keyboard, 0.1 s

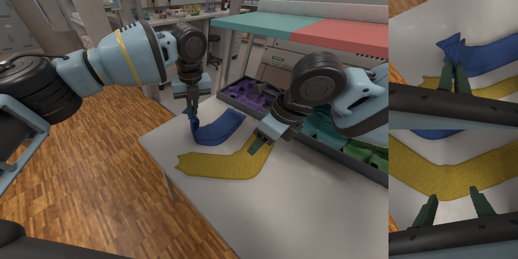R 187 316 249, -9 99 10, 75 0 66, 60. L -5 300 382, 4 100 5, 98 -5 17, 6. Base. Head 9 46. Camera 1208, 0 72 70, 100 0 0

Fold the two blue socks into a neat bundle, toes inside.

L> d11 r2 w4 i1 q3 l1
